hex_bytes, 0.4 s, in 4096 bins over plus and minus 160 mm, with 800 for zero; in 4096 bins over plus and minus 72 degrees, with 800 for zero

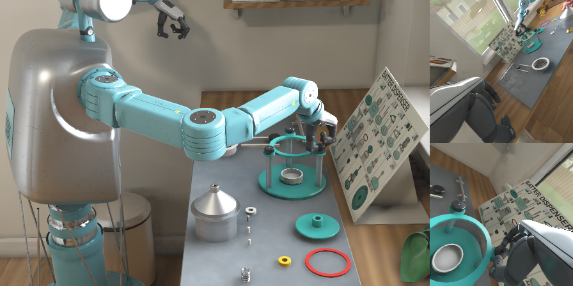R 257 733 1412, 0 100 0, 80 0 60, 10, tips 18 29 106, 18 64 108, 7 44 68. L -157 592 1976, -1 100 0, -95 -1 30, 20, tips 17 -23 106, 17 -71 108, 6 -44 74. Base. Camera 865, -1 45 89, 100 3 0

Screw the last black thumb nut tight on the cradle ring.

8017EE804807803CB8FFF8008008008008008008008017E2800800800800800800C9C800800800800800800800800800800800800
